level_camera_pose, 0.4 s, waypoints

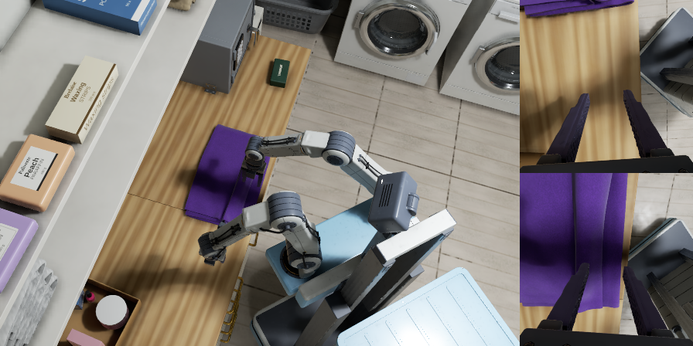R 122 1856 968, 0 100 1, 95 0 -32, 47. L -5 1823 652, 5 98 19, 96 0 -27, 47. Camera 2822, 7 88 47, 100 -8 0
R530964492500600501595500468047 L499956413505598519596500473047

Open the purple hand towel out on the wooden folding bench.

R524970463500600500596500472047 L498955409504599513596500473047
